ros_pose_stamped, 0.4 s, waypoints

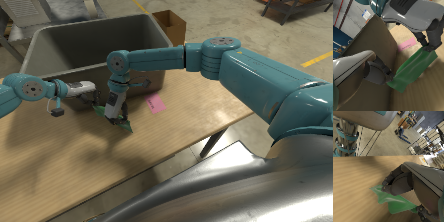R 426 -8 104, 6 -8 -100, -52 85 -10, 0, tips 16 37 125, 23 52 125, 5 51 126. L 542 66 121, 6 -7 -100, -46 88 -9, 0, tips 10 -40 124, 19 -45 124, 4 -51 126. Head -27 55. Camera 100 -33 563, 51 -26 -82, -45 -89 0
right_pose: {position: {x: 0.4258, y: -0.0078, z: 0.1039}, orientation: {x: -0.273, y: 0.961, z: -0.045, w: 0.020}}
right_gripper: {position: 0.0000}
right_thumb: {thumb_x: 0.0161, thumb_y: 0.0375, thumb_z: 0.1252}
right_index: {index_x: 0.0228, index_y: 0.0519, index_z: 0.1254}
right_middle: {middle_x: 0.0047, middle_y: 0.0513, middle_z: 0.1262}
left_pose: {position: {x: 0.5422, y: 0.0661, z: 0.1211}, orientation: {x: -0.237, y: 0.970, z: -0.042, w: 0.022}}
left_gripper: {position: 0.0000}
left_thumb: {thumb_x: 0.0095, thumb_y: -0.0403, thumb_z: 0.1238}
left_index: {index_x: 0.0187, index_y: -0.0453, index_z: 0.1238}
left_middle: {middle_x: 0.0042, middle_y: -0.0513, middle_z: 0.1256}
head: {pan: -0.469, tilt: 0.960}

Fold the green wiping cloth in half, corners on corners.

right_pose: {position: {x: 0.4440, y: -0.0324, z: 0.1144}, orientation: {x: -0.388, y: 0.915, z: -0.099, w: 0.049}}
right_thumb: {thumb_x: 0.0191, thumb_y: 0.0692, thumb_z: 0.1110}
right_index: {index_x: 0.0191, index_y: 0.0341, index_z: 0.1165}
right_middle: {middle_x: 0.0050, middle_y: 0.0397, middle_z: 0.1198}
left_pose: {position: {x: 0.5415, y: 0.0708, z: 0.1222}, orientation: {x: -0.351, y: 0.930, z: -0.097, w: 0.053}}
left_thumb: {thumb_x: 0.0185, thumb_y: -0.0683, thumb_z: 0.1109}
left_index: {index_x: 0.0181, index_y: -0.0295, index_z: 0.1152}
left_middle: {middle_x: 0.0049, middle_y: -0.0410, middle_z: 0.1202}
